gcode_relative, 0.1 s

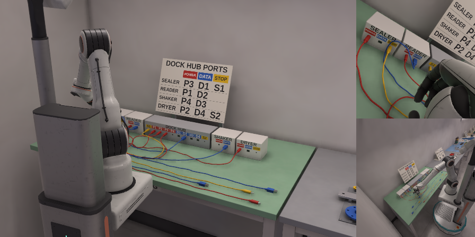R 491 289 92, 0 -1 -100, 92 -40 0, 8, tips 24 46 154, 25 88 157, 9 62 106, -14 57 93, -30 55 85. Base. Camera -1066 -736 831, 87 36 -35, 38 -92 -1

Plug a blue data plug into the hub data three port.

G91 G1 X-2.6 Y24.3 Z0.4 A0.0 B0.0 C2.9 S7.7
